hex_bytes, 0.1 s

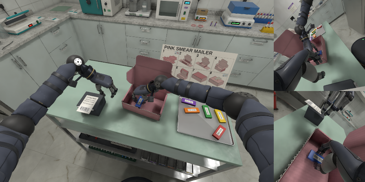R 18 620 454, 0 100 0, -92 0 39, 29, tips 15 24 124, 24 68 125, 6 68 125, -11 43 56, -22 42 51. L -157 517 424, 5 100 -1, -100 5 7, 30, tips 15 -24 124, 24 -69 125, 6 -69 125, -10 -40 66, -21 -39 59. Base. Head 0 49. Camera 1516, 0 75 66, 100 0 0

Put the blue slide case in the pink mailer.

7FB80180E800800800D9D80680C800800800800800800800800800800800800800800800800800800800AF0800800800800800800800800800800800800800800800800800800800800
